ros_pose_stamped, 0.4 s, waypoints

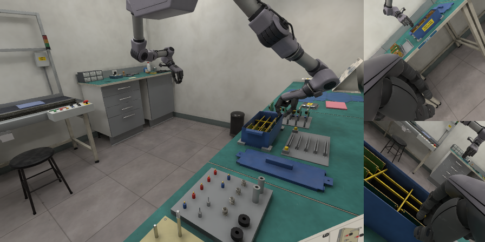R 297 -471 103, -1 21 -98, -10 97 21, 10, tips 14 34 125, 22 60 125, 5 59 126, -11 40 66, -27 38 59. L 408 324 197, 5 -9 -99, 10 99 -9, 8, tips 15 -35 124, 21 -58 125, 5 -58 125, -11 -40 66, -27 -38 59. Base. Camera -670 -659 427, 69 62 -36, 65 -76 -6
right_pose: {position: {x: 0.2972, y: -0.4712, z: 0.1033}, orientation: {x: -0.052, y: 0.993, z: 0.107, w: 0.000}}
right_gripper: {position: 0.0102}
right_thumb: {thumb_x: 0.0144, thumb_y: 0.0343, thumb_z: 0.1245}
right_index: {index_x: 0.0216, index_y: 0.0597, index_z: 0.1251}
right_middle: {middle_x: 0.0050, middle_y: 0.0592, middle_z: 0.1256}
right_ring: {ring_x: -0.0113, ring_y: 0.0403, ring_z: 0.0657}
right_little: {little_x: -0.0270, little_y: 0.0375, little_z: 0.0594}
left_pose: {position: {x: 0.4077, y: 0.3240, z: 0.1965}, orientation: {x: 0.050, y: 0.997, z: -0.046, w: 0.026}}
left_gripper: {position: 0.0079}
left_thumb: {thumb_x: 0.0150, thumb_y: -0.0354, thumb_z: 0.1242}
left_index: {index_x: 0.0215, index_y: -0.0585, index_z: 0.1250}
left_middle: {middle_x: 0.0050, middle_y: -0.0583, middle_z: 0.1254}
left_ring: {ring_x: -0.0113, ring_y: -0.0401, ring_z: 0.0656}
left_little: {little_x: -0.0271, little_y: -0.0376, little_z: 0.0592}
base: {forward: 0.0000, left: 0.0000, turn_left: 0.000}

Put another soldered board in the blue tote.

right_pose: {position: {x: 0.3000, y: -0.4683, z: 0.1301}, orientation: {x: -0.020, y: 0.994, z: 0.106, w: 0.000}}
right_gripper: {position: 0.0099}
right_thumb: {thumb_x: 0.0145, thumb_y: 0.0344, thumb_z: 0.1245}
right_index: {index_x: 0.0212, index_y: 0.0600, index_z: 0.1251}
right_middle: {middle_x: 0.0050, middle_y: 0.0595, middle_z: 0.1248}
right_ring: {ring_x: -0.0114, ring_y: 0.0403, ring_z: 0.0658}
right_little: {little_x: -0.0271, little_y: 0.0375, little_z: 0.0595}
left_pose: {position: {x: 0.4076, y: 0.3239, z: 0.1964}, orientation: {x: 0.050, y: 0.997, z: -0.046, w: 0.026}}
left_gripper: {position: 0.0080}
left_thumb: {thumb_x: 0.0147, thumb_y: -0.0359, thumb_z: 0.1242}
left_index: {index_x: 0.0213, index_y: -0.0585, index_z: 0.1250}
left_middle: {middle_x: 0.0050, middle_y: -0.0584, middle_z: 0.1254}
left_ring: {ring_x: -0.0114, ring_y: -0.0401, ring_z: 0.0657}
left_little: {little_x: -0.0276, little_y: -0.0375, little_z: 0.0588}
